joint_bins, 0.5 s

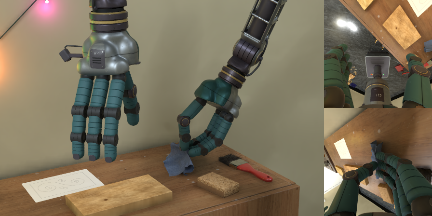R joints 27 41 -16 101 63 31 51, 705 -484 67, 47 31 -83, -69 -45 -56, 0, tips 0 -15 232, 37 5 234, 0 12 236, -37 3 233. L joints -26 47 -12 79 -12 60 114, 757 -7 273, 0 0 -100, 0 -100 0, 202, tips 0 120 232, 37 -117 234, 0 -117 234, -37 -117 234. Torso joints 134. Camera 294 1078 677, 29 -91 -29, -95 -30 -3

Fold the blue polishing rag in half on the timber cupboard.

125 132 120 127 120 125 134 0 128 128 128 128 128 128 128 128 128 128 128 128 128 128 128 128 128 128 128 255 128 128 128 128 128 128 128 128 128 128 128 128 128
